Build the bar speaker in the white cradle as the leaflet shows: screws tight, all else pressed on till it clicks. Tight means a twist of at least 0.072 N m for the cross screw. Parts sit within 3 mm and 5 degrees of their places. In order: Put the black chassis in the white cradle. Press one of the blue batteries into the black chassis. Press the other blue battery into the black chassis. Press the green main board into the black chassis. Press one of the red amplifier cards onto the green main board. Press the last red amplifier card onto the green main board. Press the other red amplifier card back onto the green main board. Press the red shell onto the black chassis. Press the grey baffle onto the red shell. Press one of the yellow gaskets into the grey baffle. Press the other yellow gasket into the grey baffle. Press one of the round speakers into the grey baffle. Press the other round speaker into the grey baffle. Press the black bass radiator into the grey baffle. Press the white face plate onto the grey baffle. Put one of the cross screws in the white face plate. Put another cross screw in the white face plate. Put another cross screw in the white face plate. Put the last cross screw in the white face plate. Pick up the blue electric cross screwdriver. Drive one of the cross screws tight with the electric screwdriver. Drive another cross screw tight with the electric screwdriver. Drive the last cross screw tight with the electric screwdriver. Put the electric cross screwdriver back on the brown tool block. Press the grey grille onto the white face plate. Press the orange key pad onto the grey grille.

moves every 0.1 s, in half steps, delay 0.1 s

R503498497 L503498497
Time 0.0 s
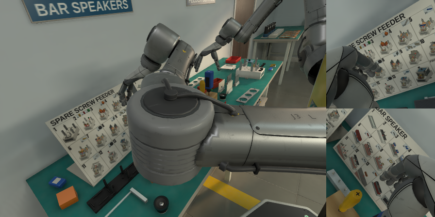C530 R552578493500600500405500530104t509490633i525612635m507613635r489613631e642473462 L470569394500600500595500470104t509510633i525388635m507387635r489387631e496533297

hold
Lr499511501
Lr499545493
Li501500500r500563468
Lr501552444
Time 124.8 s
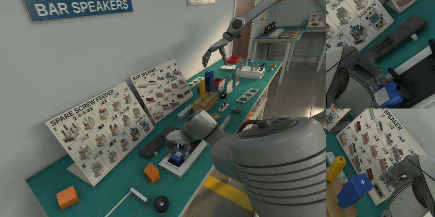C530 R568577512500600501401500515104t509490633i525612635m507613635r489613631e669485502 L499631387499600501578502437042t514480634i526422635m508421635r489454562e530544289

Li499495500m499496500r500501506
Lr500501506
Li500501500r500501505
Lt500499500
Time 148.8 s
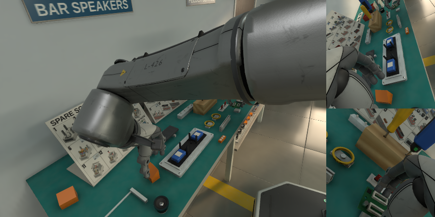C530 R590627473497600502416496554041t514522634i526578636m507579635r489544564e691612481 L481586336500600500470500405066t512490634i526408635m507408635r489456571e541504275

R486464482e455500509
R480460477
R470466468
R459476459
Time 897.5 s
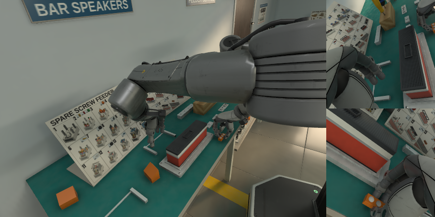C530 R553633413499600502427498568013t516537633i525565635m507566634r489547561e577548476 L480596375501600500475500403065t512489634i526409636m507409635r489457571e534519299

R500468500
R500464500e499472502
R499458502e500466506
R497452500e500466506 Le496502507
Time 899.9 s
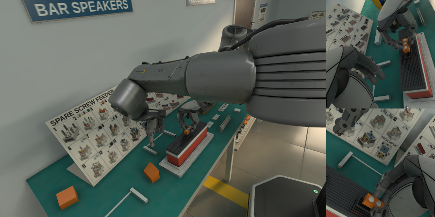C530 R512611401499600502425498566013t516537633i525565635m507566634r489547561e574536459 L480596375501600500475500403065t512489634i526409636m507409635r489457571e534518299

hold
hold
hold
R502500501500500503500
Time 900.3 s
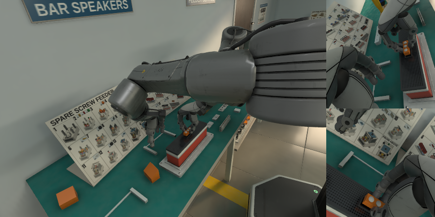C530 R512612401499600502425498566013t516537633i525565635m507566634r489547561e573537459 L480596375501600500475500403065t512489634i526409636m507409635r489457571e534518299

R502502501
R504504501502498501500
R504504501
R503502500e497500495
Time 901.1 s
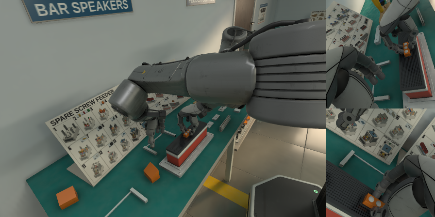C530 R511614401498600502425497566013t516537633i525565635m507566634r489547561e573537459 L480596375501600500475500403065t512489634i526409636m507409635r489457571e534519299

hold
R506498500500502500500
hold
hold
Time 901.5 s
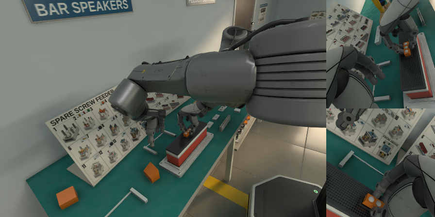C530 R512614401498600502425497566013t516537633i525565635m507566634r489547561e573537459 L480596375501600500475500403065t512489634i526409636m507409635r489457571e534519299

R502500501
hold
R503500500
hold
hold
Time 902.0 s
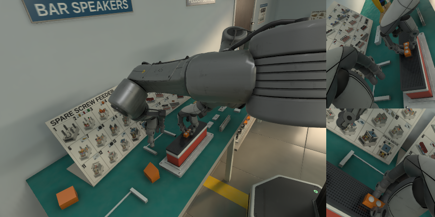C530 R512614401498600502425497566012t516537633i525565635m507566634r489547561e573537458 L480596375501600500475500403065t512489634i526409636m507409635r489457571e534519299

hold
R503498503
hold
R502500501
R502500501
hold
R503500503
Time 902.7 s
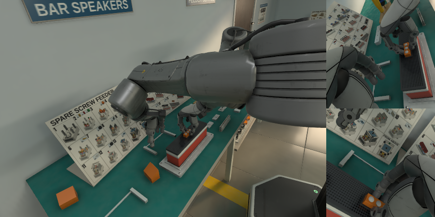C530 R512615401498600502425497566013t516537633i525565635m507566634r489547561e573537459 L480596375501600500475500403065t512489634i526409636m507409635r489457571e534519299

hold
R503498500
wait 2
Rt500505499m500498500
Rt500502500i500499500m500499500
Rt500499500i500501500m500501500
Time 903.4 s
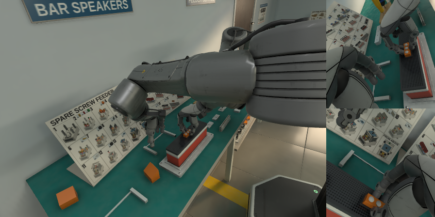C530 R512615401498600502425497566013t516536634i525566635m507566635r489547561e573537458 L480596375501600500475500403065t512489634i526409636m507409635r489457571e534519299

hold
Rt500499500i500501500m500501500
Rt500499500i500501500m500501500
Rt500498500i500502500m500502500
hold
Rt500498500i500502500r500498504
Rt500497500i500502500m500501500r500497507
Rr500497507
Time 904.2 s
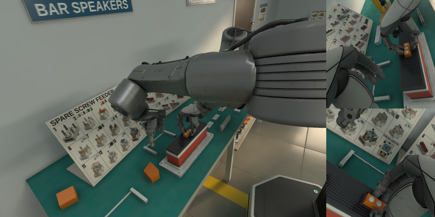C530 R512615401498600502425497566020t516533634i525569635m507569635r489545563e573537458 L480596375501600500475500403065t512489634i526409636m507409635r489457571e534519299

Rr500499506
R503494503
R503490503r500500502
R503488500r500500501
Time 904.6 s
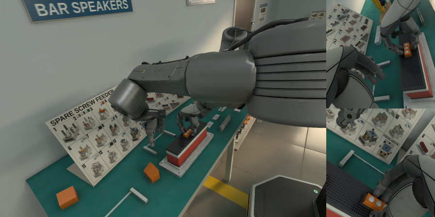C530 R512614402498600502425497566023t515531634i525570635m507570635r489543570e573537459 L480596375501600500475500403065t512489634i526409636m507409635r489457571e534519299

R503490500
Rt500499501m500501501r500500501
hold
hold
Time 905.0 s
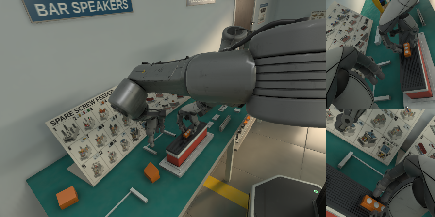C530 R512613402498600502425497566024t515530634i525570635m507571636r489543571e573536459 L480596375501600500475500403065t512489634i526409636m507409635r489457571e534519299

R502494501498496499500
R500490503495492496500t500503500i500499500m500498500
R500490503t500502499i500501500m500499499
R502492501t501509497i500497499m500495498r500500499
Rt500502500i500499500m500498500r501500500
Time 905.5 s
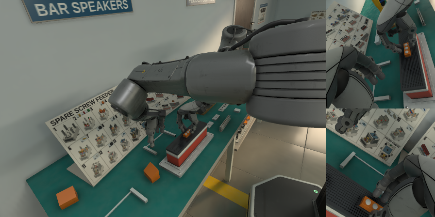C530 R511612402500600500423499564021t516533634i525570635m507569635r489543571e574536461 L480596375501600500475500403065t512489634i526409636m507409635r489457571e534519299

Rt500499500i500501500m500501500r501500500
Rt500507498i499497499m499497499r500500498
Rt500499501i500500501m500499501r499500500
Rt500500501i500498501m500497501
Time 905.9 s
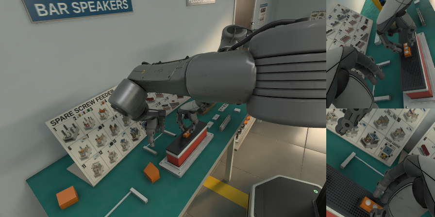C530 R511611402500600500423499564013t517538633i525568634m507567634r490543570e574536461 L480596375501600500475500403065t512489634i526409636m507409635r489457571e534519299

Rt500499502i501498501m500497501
Rt500502501i500494500
Rt501511497i499493498m500494498r500500499
Rt500501500i500498500m500499500r501500500
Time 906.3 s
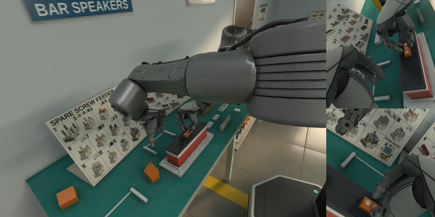C530 R511611402500600500423499564010t516538635i526564636m507563635r489543571e574536461 L480596375501600500475500403065t512489634i526409636m507409635r489457571e534519299

Rt500502500i500497500m500496500
Rt500500501i501497501m500497501r500500501
Rt500503500i500495500m500495500
Rt501504500i500495500m500496500
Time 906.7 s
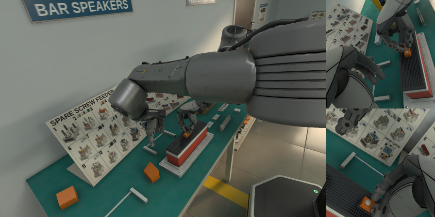C530 R511611402500600500423499564001t517542634i526560636m507559635r489543571e574536461 L480596375501600500475500403065t512489634i526409636m507409635r489457571e534519299

Ri500496500m500497500
Rt500504499i499497499m500497499
Rt502518493i497490496m499491495r500501497
Rt504531485i496484492m498485491r500500497
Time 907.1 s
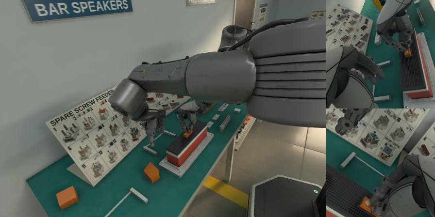C530 R511611402500600500423499564000t518545634i525556636m507555635r489543571e574536461 L480596375501600500475500403065t512489634i526409636m507409635r489457571e534519299

R502500501t505536480i495481491m498483490r500500497
Rt504533481m498486491r500500497
Rt503529483i492483492m498491494r500500497
Rt503525486m500498499r500500497
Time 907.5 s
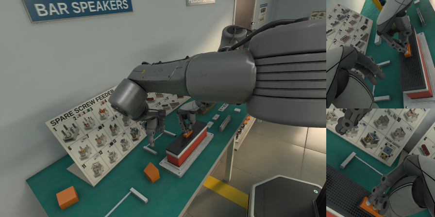C530 R511612402500600500423499564000t519554631i528556636m505540627r489544567e574536461 L480596375501600500475500403065t512489634i526409636m507409635r489457571e534519299

Rt502524487i493480491m500500501r500501497
Rt502522488i496478491m500501501r500501497
Rt502520490i496480492m500501501r500501497
Rt500510496i493489496m501504503r500501499
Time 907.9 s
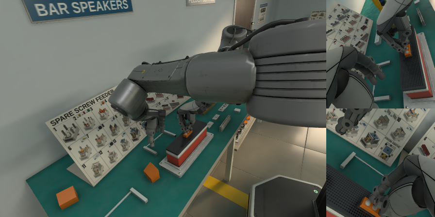C530 R511612402500600500423499564000t520556630i530555636m505542628r489545563e574536461 L480596375501600500475500403065t512489634i526409636m507409635r489457571e534519299

Rt500506498i493492497m500505503
Rt499501500i494494498m501507504r500500502
Rt499499500i496492497m501507504r500499503
Rt499503498i496490496m501505502
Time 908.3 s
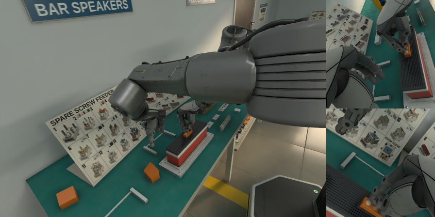C530 R511612402500600500423499564000t519554632i528559637m506545631r489545563e574536461 L480596375501600500475500403065t512489634i526409636m507409635r489457571e534519299

Rt500505498m500503502
Rt501516493i495484494m500498499
Rt502520490i494481492m499496498r500501499
Rt500507497i496487495m500502501
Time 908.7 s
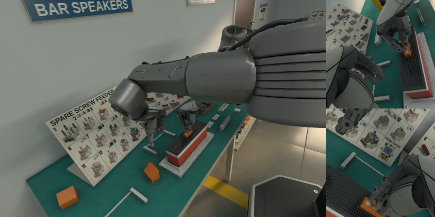C530 R511612402500600500423499564000t520556631i528559637m506545630r489544565e574536461 L480596375501600500475500403065t512489634i526409636m507409635r489457571e534519299

Rt498493502i497494498m500509504r500500501
Rt499495502i497494498m500508504r500499503
Rt500510495i495487495m500501500r500499502
Rt502520490i494482493m500494497r500500499
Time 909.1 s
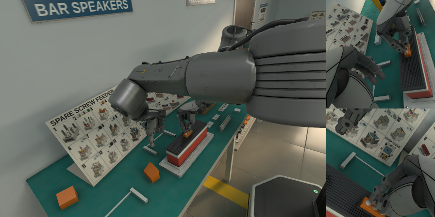C530 R511612402500600500423499564000t519553632i527559637m506548632r489544567e574536461 L480596375501600500475500403065t512489634i526409636m507409635r489457571e534519299

Rt501517491i495483493m500495497r500501497
Rt501512494i495485494m499499500
Rt500505498i496489496m500503502r500500499
Rt500509496i495488495m500501501r500500501
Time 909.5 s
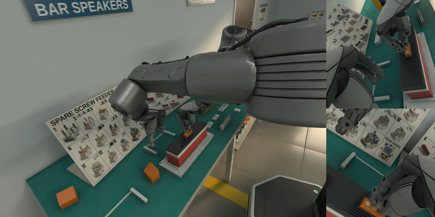C530 R511612402500600500423499564000t519555631i528558637m506546631r489545564e574536461 L480596375501600500475500403065t512489634i526409636m507409635r489457571e534519299

Rt501515493i495484494m500498499r500500501
Rt501513494i495485494m500499499r500500499
Rt500510495i495487495m499500500r500500499
Rt500508497i495488495m500502501
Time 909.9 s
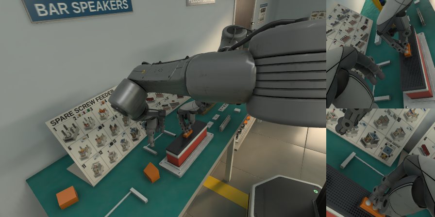C530 R511612402500600500423499564000t519555631i528559637m506546630r489545564e574536461 L480596375501600500475500403065t512489634i526409636m507409635r489457571e534519299

Rt501513494i495485494m500499500
Rt501517491i494483493m500497498
Rt500510495i495486495m500499500
Rt500508496i496487495m500501501
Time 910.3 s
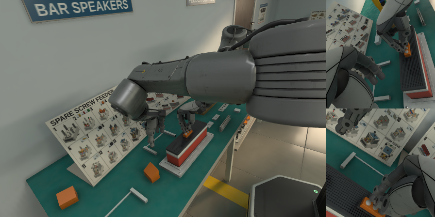C530 R511612402500600500423499564000t520555631i527560637m506546630r489545564e574536461 L480596375501600500475500403065t512489634i526409636m507409635r489457571e534519299

Rt500511495i496484494m500501500
Rt500511495
Rt501514494m500499499
Rt501517492i494483493m500497499
Rt501514494i495484494m500499500
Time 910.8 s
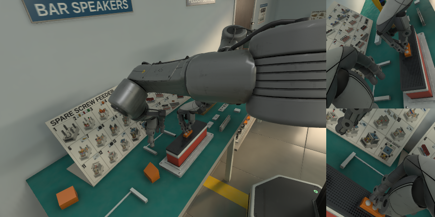C530 R511612402500600500423499564000t520555632i527560637m506546630r489545564e574536461 L480596375501600500475500403065t512489634i526409636m507409635r489457571e534519299

Rt499502499i497489496m500504502
Rt499497501i498492497m500507504r500499502
Rt499501499i496490496m500504502r500499503
Rt500510495i495486495m500499500r500500502
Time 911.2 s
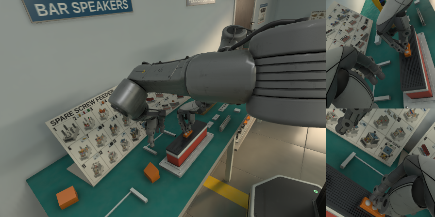C530 R511612402500600500423499564000t519554632i527559637m506547631r489544566e574536461 L480596375501600500475500403065t512489634i526409636m507409635r489457571e534519299

Rt501517492i495483494m500496498r500501499
Rt502520490i494481492m500495497r500501498
Rt500509496i496487495m500501501r500500498
Rt499500500i497491497m500506503r500499500
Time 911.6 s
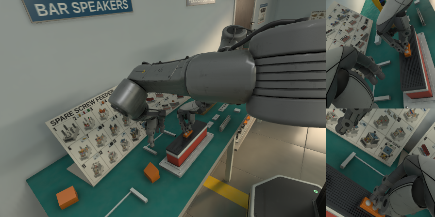C530 R511612402500600500423499564000t519555632i526561637m506545630r489545564e574536461 L480596375501600500475500403065t512489634i526409636m507409635r489457571e534519299

R504494501t500506498i498487496m500504502
Rt500504498i497489496m500504501r500500502
Rt499496500i498496498m501508503r500500503
R502496501t498488502i498500498m501513504r500499505
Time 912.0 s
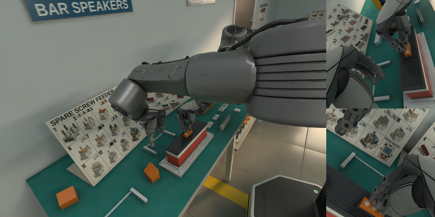C530 R511611402500600500423499564000t519553632i527560637m506548631r489544566e574535461 L480596375501600500475500403065t512489634i526409636m507409635r489457571e534519299

Rt498486503i500504500m501513504r500499505
Ri499501499
hold
hold
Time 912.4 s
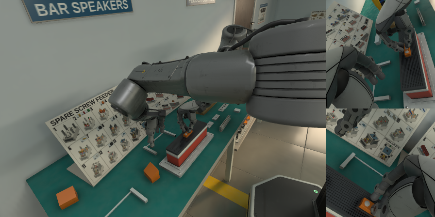C530 R511611402500600500423499564005t517540635i526561635m507561635r489543571e574535461 L480596375501600500475500403065t512489634i526409636m507409635r489457571e534519299

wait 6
R506500500
R506502500
R504502501
R503502500
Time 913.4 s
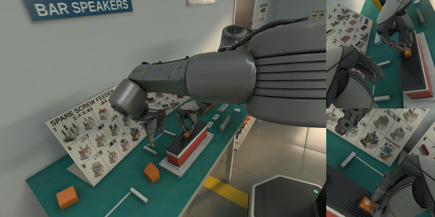C530 R511611402500600500423499564005t517540635i526561635m507561635r489543571e574536461 L480596375501600500475500403065t512489634i526409636m507409635r489457571e534519299

R503502500
R503502500
R503504500
R504506501
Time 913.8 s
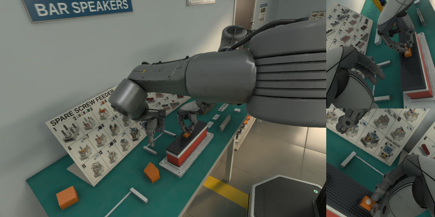C530 R511612402499600501423499564005t517540635i526561635m507561635r489543571e574536461 L481596375501600500475500403065t512489634i526409636m507409635r489457571e534519299

R503506500
R503508500498500499500
R503510500m500501502
R503512500
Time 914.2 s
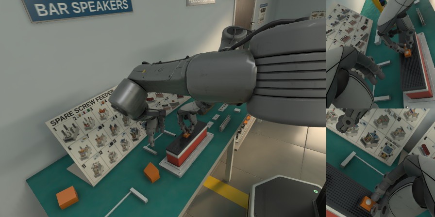C530 R511612402500600501423499564005t517540635i526561635m507560634r489543571e574537460 L481596375501600500475500403065t512489634i526409636m507409635r489457571e534519299

Rm500502503
Rm500503503
Rt500501499
Rm501504503
Rm501504504
R506508500t500502500m501505504
R506504500
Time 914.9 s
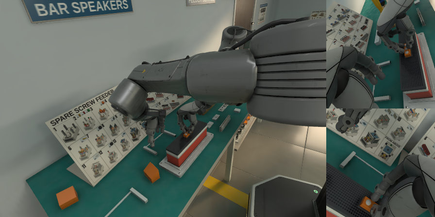C530 R511612402500600501423499564005t517539634i526561635m507559634r489543571e574537460 L481596375501600500475500403065t512489634i526409636m507409635r489457571e534519299

R506502500m500506504
R504498498t500498500i500502500m500508504
R503498500t499495500i500504500m500510503
R503498503t500498500i500501500m501508502
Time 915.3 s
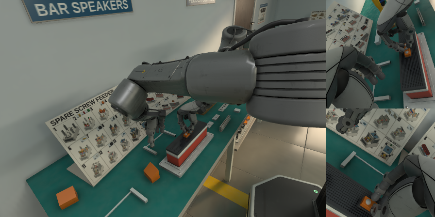C530 R511612401500600500423500564012t516537634i526564635m507568638r489543571e574536461 L480596375501600500475500403065t512489634i526409636m507409635r489457571e534519299

R503498503500500503500t499497500i500503500m500504499
R504496501502500504500t500499500i500501500m500497498
R506498500t499495500i500505500m500500498
R503502500t499494500i500506500m500503499
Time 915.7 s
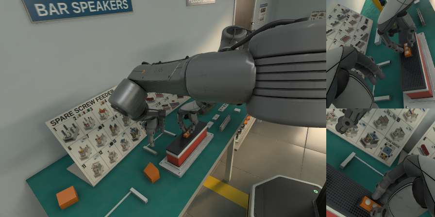C530 R512612402498600501423498564015t516535634i526566635m507567636r489543571e574536461 L481596375501600500475500403065t512489634i526409636m507409635r489457571e534519299

R502504501
R502506501m500502500
R503508500e498502493
R503508500
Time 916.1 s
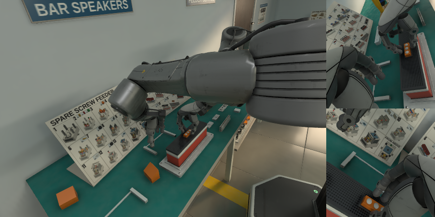C530 R511614401499600501423498564024t515531634i526571635m507571636r489543571e574537460 L480596375501600500475500403065t512489634i526409636m507409635r489457571e534518299

hold
hold
hold
hold
Rt500502500i500498500m500498500
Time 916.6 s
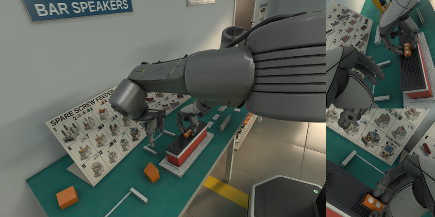C530 R511614401499600501423498564024t515531634i526571635m507571636r489543571e574537460 L480596375501600500475500403065t512489634i526409636m507409635r489457571e534517299

R504498501t500503499m500498499
R504500501t500504499r500500498
Rt500502500i500498500m500497500r500500501
Rt500502501i500495500m500496501r500500501
Rt500502501i500495500r500500501
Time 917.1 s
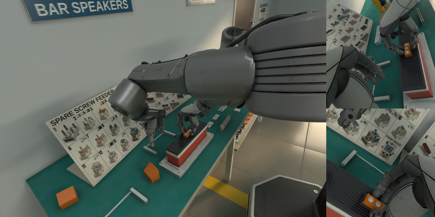C530 R512615402498600501423498564017t516534634i526567635m507567635r489543572e574537460 L480596375501600500475500403065t512489634i526409636m507409635r489457571e534517299

Rt500501500i500499500m500499500
Rt500501499i500499499m500499499r500500498
Rr500500497
Rt500503499i500497499m500497499
Rr500501498
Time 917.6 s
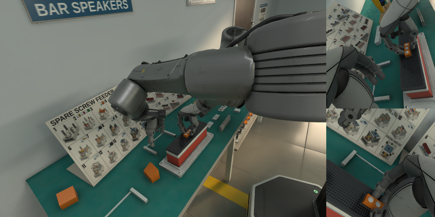C530 R512615402498600501423498564014t516536634i526565635m507565635r489544568e574537460 L480596375501600500475500403065t512489634i526409636m507409635r489457571e534517299

hold
R503498500i499498500
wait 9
R503496500
R503494500
hold
R503494503
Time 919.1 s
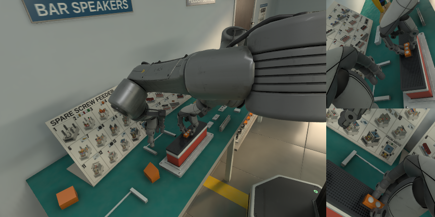C530 R512614401499600501423498564014t516535634i525565636m507565635r489544568e574537460 L480596375501600500475500403065t512489634i526409636m507409635r489457571e534517299

hold
R503494500
hold
hold
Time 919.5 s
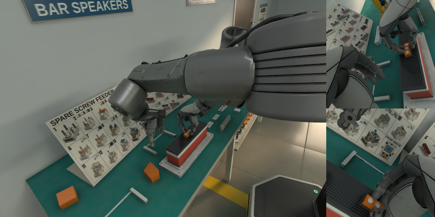C530 R511614402498600501423498564014t516535634i525565636m507565635r489544568e574537460 L480596375501600500475500403065t512489634i526409636m507409635r489457571e534517299

hold
Rt500501500i500499500m500499500 L501496498
R504496501t500499500i500501500m500500501 L501494496
R504490501m500501500 L502492494
R503482500t500501500i500499500m500499499 L501490493
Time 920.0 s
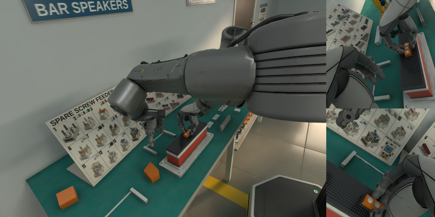C530 R512613401498600501423498564015t516535634i525566636m507566636r489544568e574536460 L480596374501600500475500403065t512489634i526409636m507409635r489457571e534517299

R502474501t500499500i500499500m500500499 L499488492
R505468504t500498500i500502500m500503500r500500502 L499488489
R508460507t499494500i500506500m500506500r500499502 L498488487
R513456509500498500500t500498500i500503500m500502500r500499503 L498488487
